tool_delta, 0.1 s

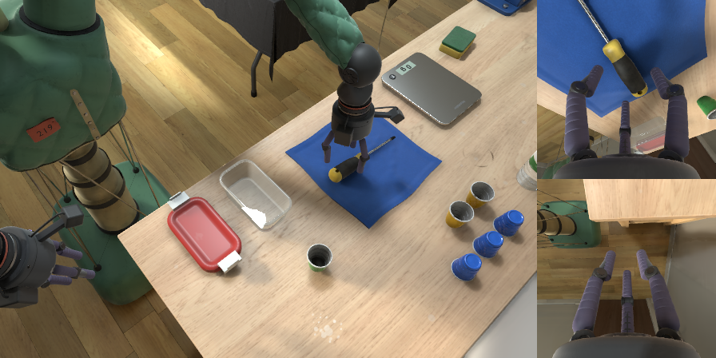R -308 658 240, 26 94 22, 92 -17 -35, 36. L 185 760 542, 6 99 -12, 56 -14 -82, 74. Camera 1690, 1 84 54, 100 -1 0

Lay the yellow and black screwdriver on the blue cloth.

R500500500500500500500 L497494443500500500500
